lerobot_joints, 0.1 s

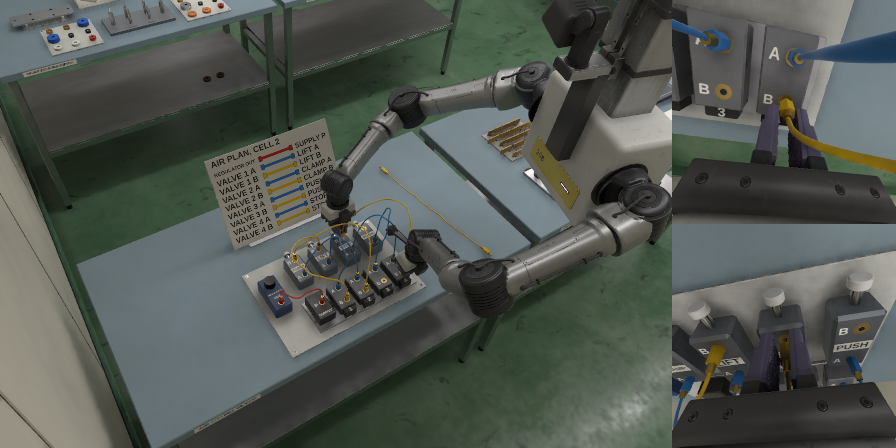R joints 57 36 -83 70 79 -67 -75, 566 -245 80, -5 16 -99, -96 -29 0, 14. L joints 74 9 -120 94 62 -47 26, 414 -48 81, 7 -23 -97, -96 -29 0, 14. Torso joints 536. Base. Camera 937 839 1422, -21 -62 -76, -96 26 4
{"right_j1.pos": 57.2, "right_j2.pos": 35.5, "right_j3.pos": -82.5, "right_j4.pos": 69.5, "right_j5.pos": 78.7, "right_j6.pos": -67.1, "right_j7.pos": -74.7, "right_grip.pos": 15, "left_j1.pos": 73.6, "left_j2.pos": 9.2, "left_j3.pos": -120.4, "left_j4.pos": 93.6, "left_j5.pos": 61.7, "left_j6.pos": -47.0, "left_j7.pos": 26.0, "left_grip.pos": 15, "t1.pos": 536.0, "forward.pos": 0.0, "left.pos": 0.0, "turn_left.pos": 0.0}

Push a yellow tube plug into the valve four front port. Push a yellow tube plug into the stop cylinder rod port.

{"right_j1.pos": 57.0, "right_j2.pos": 35.3, "right_j3.pos": -82.6, "right_j4.pos": 69.2, "right_j5.pos": 78.4, "right_j6.pos": -66.8, "right_j7.pos": -74.7, "right_grip.pos": 5, "left_j1.pos": 73.4, "left_j2.pos": 9.2, "left_j3.pos": -120.5, "left_j4.pos": 93.3, "left_j5.pos": 61.5, "left_j6.pos": -46.9, "left_j7.pos": 26.0, "left_grip.pos": 5, "t1.pos": 535.8, "forward.pos": 0.0, "left.pos": 0.0, "turn_left.pos": 0.0}
